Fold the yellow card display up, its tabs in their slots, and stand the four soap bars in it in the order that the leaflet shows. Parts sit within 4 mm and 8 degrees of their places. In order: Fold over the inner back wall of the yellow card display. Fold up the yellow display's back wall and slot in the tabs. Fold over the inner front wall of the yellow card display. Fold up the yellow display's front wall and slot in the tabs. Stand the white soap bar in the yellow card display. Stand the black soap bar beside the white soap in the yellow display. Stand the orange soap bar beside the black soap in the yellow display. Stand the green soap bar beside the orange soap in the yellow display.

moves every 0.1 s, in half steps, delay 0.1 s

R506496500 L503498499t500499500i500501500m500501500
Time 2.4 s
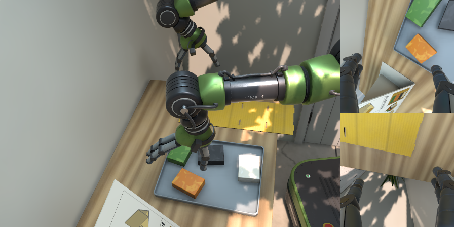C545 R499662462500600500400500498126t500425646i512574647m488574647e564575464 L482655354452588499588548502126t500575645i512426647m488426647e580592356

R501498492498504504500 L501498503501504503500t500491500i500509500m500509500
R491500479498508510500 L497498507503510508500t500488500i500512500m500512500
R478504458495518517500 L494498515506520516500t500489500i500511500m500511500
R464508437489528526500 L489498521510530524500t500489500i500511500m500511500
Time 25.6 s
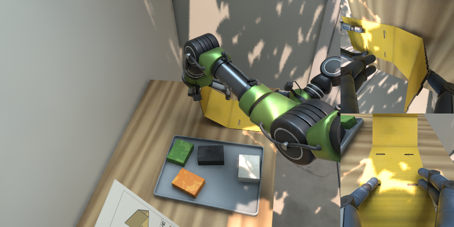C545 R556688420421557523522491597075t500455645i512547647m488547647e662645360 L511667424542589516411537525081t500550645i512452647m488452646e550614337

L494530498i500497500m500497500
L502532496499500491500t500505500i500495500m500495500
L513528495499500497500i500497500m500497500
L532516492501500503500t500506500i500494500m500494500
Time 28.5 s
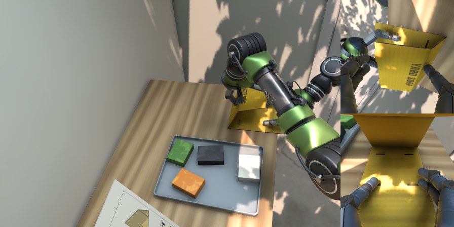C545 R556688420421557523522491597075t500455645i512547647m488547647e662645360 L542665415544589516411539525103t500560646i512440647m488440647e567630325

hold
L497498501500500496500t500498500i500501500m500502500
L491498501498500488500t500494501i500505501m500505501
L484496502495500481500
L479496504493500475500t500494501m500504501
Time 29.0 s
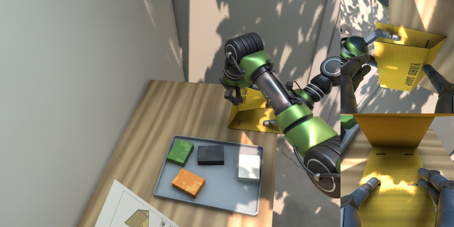C545 R556688420421557523522491597075t500455645i512547647m488547647e662645360 L541665416547587515413542525098t500558646i512442647m488443647e566629326

L476498505494500478500i500503500m500503500
L479502504496500483500t500497500
L483506504499500497500t500497500i500503500m500502500
L491510501504500512500t500497500i500503500m500503500
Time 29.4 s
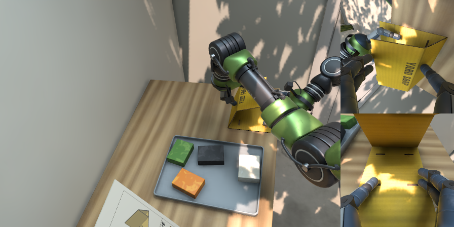C545 R556688420421557523522491597075t500455645i512547647m488547647e662645360 L537665417556582512418553523090t500553646i512446647m488446647e561625330

L500512500508500527500t500497500
L507514499511500537500t500497500i500503500m500503500
L510514498513500542500t500497500i500503500m500503500
L510514496514498545500t500497500i500504500
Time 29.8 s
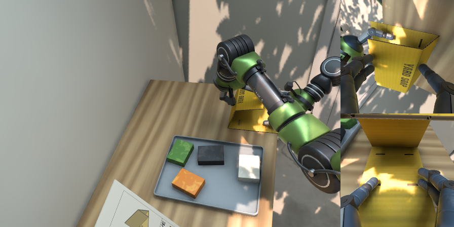C545 R556688420421557523522491597075t500455645i512547647m488547647e662645360 L537667417544589516412539525085t500550646i512448647m488449647e563628328

L508516497513498547500t500497500m500503500
L508518497513500547500t500496500i500505500m500504500
L503522497511500546500t500494500i500506500m500504500
L501524498511500541500t500493499i500507499m500505499
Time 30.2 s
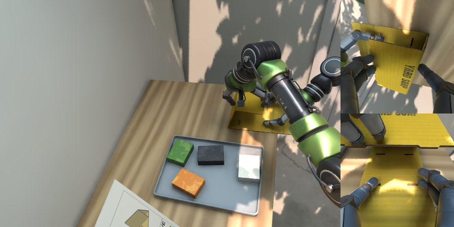C545 R556688420421557523522491597075t500455645i512547647m488547647e662645360 L538670417520595523405513527079t500548646i512450647m488453647e571634321

L496532500510500532500t500492499i500509499m500506499
L489540500507500525500t500491499i500512499m500507499
L484544502505500515500t500490499i500515499m500507499
L481546503502500510500t500489499i500517500m500508500
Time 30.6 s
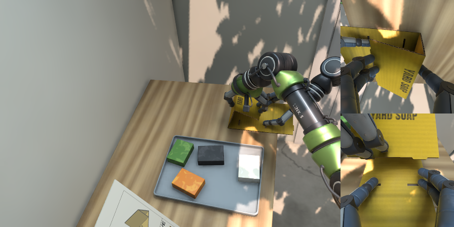C545 R556688420421557523522491597075t500455645i512547647m488547647e661645360 L536676417501596528404493527069t500543645i512452646m488461646e576637315

L480544502502500505500t500487499i500517500m500508500
L480540502500500504500t500486499i500517499m500508500
L479532504500500504500t500488498i500513498m500509499
L481526505t500488498i500512498m500509498
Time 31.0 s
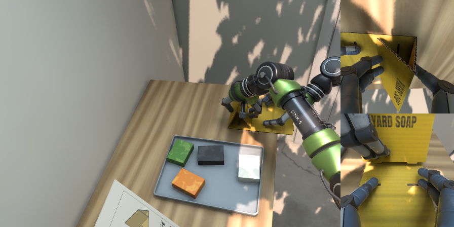C545 R556688420421557523522491597075t500455645i512547647m488547647e661645360 L533682418498596529404490527047t500532644i512466646m488468646e576637315

L481520503500500496500t500488498i500512498m500509498
L483512504498500488500t500488498i500511499m500509499
L488506504496500483500t500489498i500510499m500509499
L493504501496500483500t500489498i500510499m500509499
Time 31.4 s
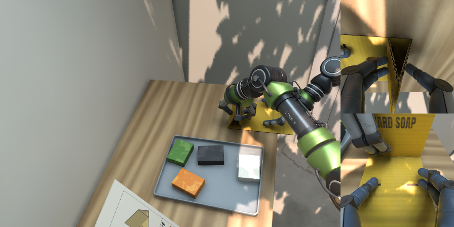C545 R556688420421557523522491597075t500455645i512547647m488547647e661645360 L530684419501596528404493527027t500522643i512477645m488478645e575636316

L496504498496500488500t500489498i500509498m500510498
Lt500489498i500509498m500511498
Lt500489497i500511497m500513496
Lt500488496i500513496m500514495
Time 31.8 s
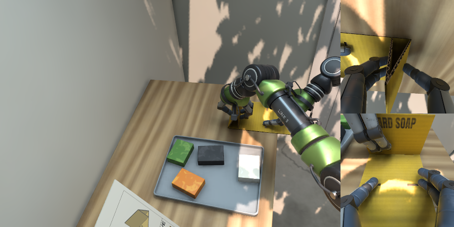C545 R556688420421557523522491597075t500455645i512547647m488547647e661645360 L529684419506596527404499527020t500518643i512480645m488480645e572635318

Lt500486496i500513496m500515495
Li500514496m500516495
Lt500486495
hold
L500500500500500500500
hold
hold
Lt500486495m500516493
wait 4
R502502496t500497500i500501500m500500499 L501504498t500491497i500510497m500512496
R502496496t500504500i500496500m500497500 L503508499t500497499i500503499m500504499
R503486497492504499500t500512500i500488500m500489500 L503514499t500501500i500499500m500499500
R505478498485510500500m500488500 L502520501500502500500t500502501i500502500m500501500
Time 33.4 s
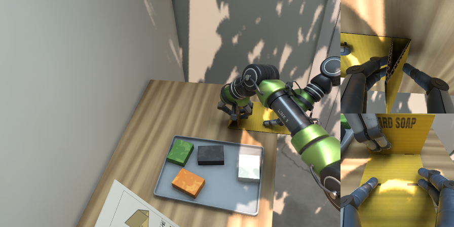C545 R556688420421557523522491597075t500454645i512547647m488547647e661645360 L529684419506596527404499527020t500518643i512480646m488480646e572635318

R506476496476518501500t500505500i500490500m500488500 L502524501499502502500t500493499i500509498m500508498
R509480495470524500500t500503500m500495500 L502522501t500484495i500515496m500514496
R511482494463528500500t500504499m500498499 L503518499501500503500t500480492i500517494m500516495
R512484496461528501500t500513498i500492499m500493499 L503518499501500503500
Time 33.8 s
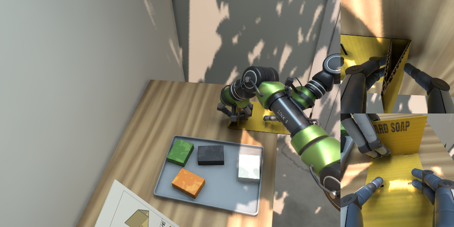C545 R557685420423560523530502595053t500464646i512534647m488535647e663645359 L529686420506596527404498528023t500519644i512479646m488479646e572635318

R512486498461530501500t500501500i500499500m500499500 L503520499500500504500
R512488498461530501500t500497501 L505524498501500509500t500482493
R514488497461530501500 L505528498502500512500
R516488498460530503500 L506530496502500512500
